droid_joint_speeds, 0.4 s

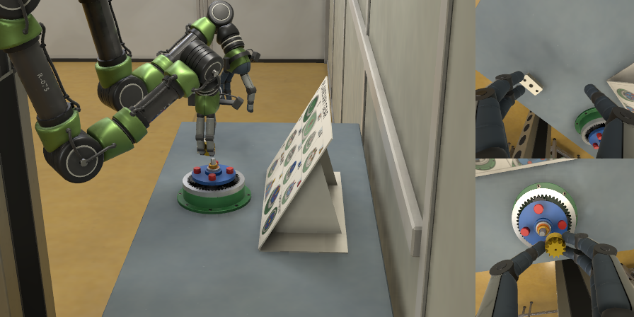R joints -42 9 112 28 -94 139, 384 116 144, -1 -4 -100, 3 -100 4, 21, tips 0 -20 145, 12 19 147, -12 17 146. L joints 46 5 117 44 -112 113, 399 448 143, 0 0 -100, 75 -67 0, 90, tips 0 54 146, 12 -53 147, -12 -53 147. Torso joints 668. Base. Camera 748 -1570 852, -16 91 -39, 99 16 -2

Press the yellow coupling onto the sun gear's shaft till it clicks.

[-0.05, 0.07, -0.16, -0.03, 0.09, 0.00, 0.95, 0.000, 0.000, 0.000, 0.000, 0.000, 0.000, 0.000, 0.000, 0.000, 0.00, 0.00, 0.00, 0.00, 0.00, 0.00, 0.28, 0.000, 0.000, 0.000, 0.000, 0.000, 0.000, 0.000, 0.000, 0.000, 0.000, 0.000, 0.000, 0.000]
